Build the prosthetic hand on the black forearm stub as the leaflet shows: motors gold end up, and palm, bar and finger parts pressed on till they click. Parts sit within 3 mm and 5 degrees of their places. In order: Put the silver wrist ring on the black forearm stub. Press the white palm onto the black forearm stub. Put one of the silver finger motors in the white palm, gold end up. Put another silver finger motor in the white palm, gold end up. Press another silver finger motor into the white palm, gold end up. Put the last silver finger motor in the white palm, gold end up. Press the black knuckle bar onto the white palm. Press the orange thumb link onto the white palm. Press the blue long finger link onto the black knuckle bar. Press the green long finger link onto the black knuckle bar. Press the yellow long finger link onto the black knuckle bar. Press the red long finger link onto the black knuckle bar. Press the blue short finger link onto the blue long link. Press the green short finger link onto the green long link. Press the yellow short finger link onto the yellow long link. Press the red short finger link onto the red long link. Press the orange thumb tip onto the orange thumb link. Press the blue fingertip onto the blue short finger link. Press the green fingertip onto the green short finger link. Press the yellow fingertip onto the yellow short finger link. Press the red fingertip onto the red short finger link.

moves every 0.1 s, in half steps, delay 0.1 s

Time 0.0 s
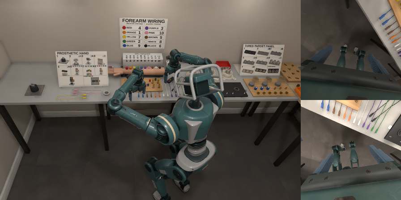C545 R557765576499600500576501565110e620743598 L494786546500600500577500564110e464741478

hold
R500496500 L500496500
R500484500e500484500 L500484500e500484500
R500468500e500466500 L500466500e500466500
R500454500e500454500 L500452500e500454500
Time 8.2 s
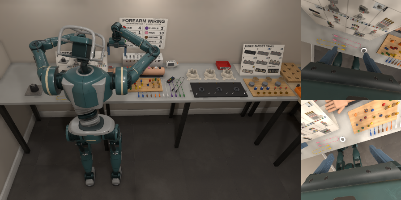C545 R453741611496600498600504498110e519716587 L389764618500600500598500520080e323717584

R503506540493526510500e504486493 L533534485500466500500
R501506538493526510500 L534536483500466500500
R501504538493526510500 L534534486500466500500
R503506540493526510500 L535536485500466500500
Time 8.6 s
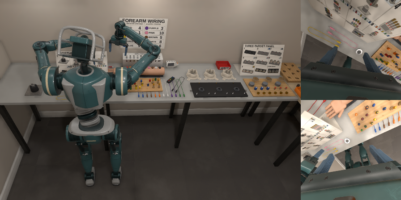C545 R454742619488599493597510478110e520713586 L396772614500600500590500543080e327720586

R501506541494526508500 L534534483500466500500
R503504540494526508500 L533534485500468500500
R501504538493526510500 L531536486500468500500
R501506538493526510500 L533536487501466499500
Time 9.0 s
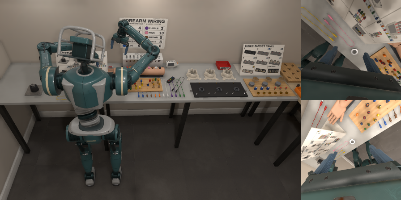C545 R454743627480598491590515459110e519715587 L403780611499600499576501564080e332722589

R501506541493524510500 L533534487501466499500
R501504541493524510500 L533534487499466499500
R500504540494526508500 L533534487499466499500
R500504540494526508500 L534534486500466500500
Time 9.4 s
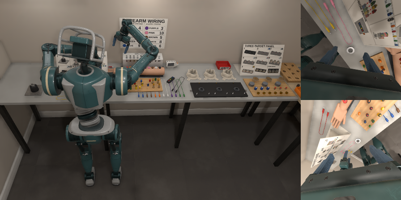C545 R454744636471595490579519442110e517717589 L410787608500600499558501582080e337726591

R500504540491526508500e489498506 L533536485500468500500
R501502541493526510500 L533536485500468500500
R501504541494526508500 L531534486500466500500
R501506541493526510500 L534534486500466500500
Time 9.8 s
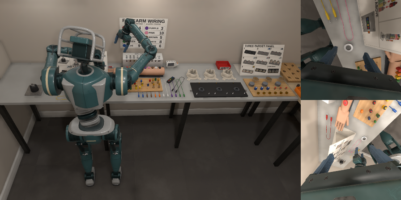C545 R455745645463592491565520427110e514717590 L417795605500600499536501593080e344730593

R501504541493526510500 L534536486501466499500
R501502541493526510500 L534536486501468499500
R501502538494524508500 L528534486500470500500
R501504535496520507500 L527528487500472500500
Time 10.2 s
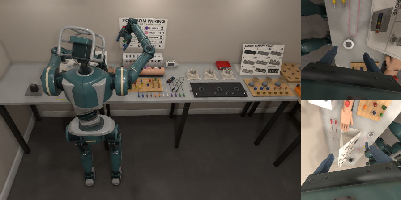C545 R455746653455589494548519415110e511718592 L424802602500600500512500599080e351734594

R501504527496516504500 L520522489500478500500
R501504518496512504500 L513516493500486500500
R500502508 L506510497500492500500
hold
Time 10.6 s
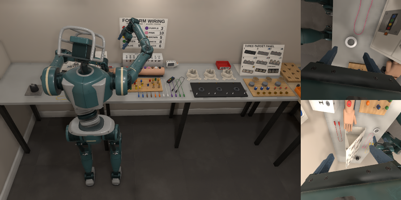C545 R455747659450587497537518409110e508719594 L429808600500600499495501600080e355738594

hold
hold
R516502493500504497500 L500502500500502500492
R531506483499506493500 L500504500
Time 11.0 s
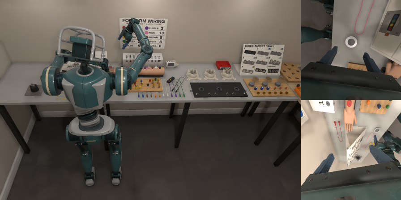C545 R455747659450587497536518408110e508719594 L429808600500600499494501600080e356738594

R551510475499508487500 L501508499500500500500
R564514468497508483500 L501510499
R574516461496510482500 L500510500
R581516457494512480500 L500512500e503498500
